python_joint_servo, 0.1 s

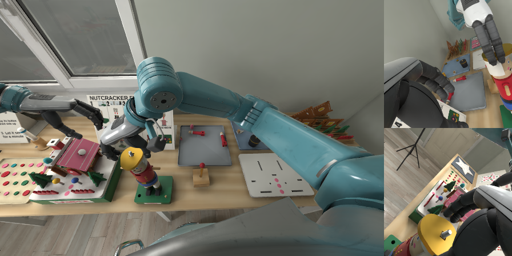R joints 73 10 -62 117 67 -84 22, 326 88 319, 0 3 -100, 26 96 3, 69, tips 15 4 124, 23 88 126, 7 88 125. L joints 71 54 -55 88 124 -81 -44, 442 211 332, -21 -29 -93, -18 95 -26, 50, tips 15 -15 124, 24 -79 125, 6 -79 125. Torso joints 419. Base. Head -16 48. Camera 111 -22 624, 64 -18 -74, -28 -96 0
right.servo_j([1.272, 0.177, -1.088, 2.042, 1.161, -1.460, 0.382])
right.gripper.move(0.069)
right.move_thumb(0.015, 0.004, 0.124)
right.move_index(0.023, 0.088, 0.126)
right.move_middle(0.007, 0.088, 0.125)
left.servo_j([1.242, 0.945, -0.954, 1.539, 2.170, -1.418, -0.772])
left.gripper.move(0.050)
left.move_thumb(0.015, -0.015, 0.124)
left.move_index(0.024, -0.079, 0.125)
left.move_middle(0.006, -0.079, 0.125)
torso.move(0.419)
base.move(0.000, 0.000, 0.000)
head.move(-0.279, 0.839)

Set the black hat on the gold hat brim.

right.servo_j([1.275, 0.176, -1.086, 2.041, 1.164, -1.462, 0.382])
right.gripper.move(0.072)
right.move_thumb(0.015, 0.002, 0.124)
right.move_index(0.024, 0.090, 0.126)
right.move_middle(0.007, 0.091, 0.125)
left.gripper.move(0.049)
left.move_thumb(0.015, -0.014, 0.124)
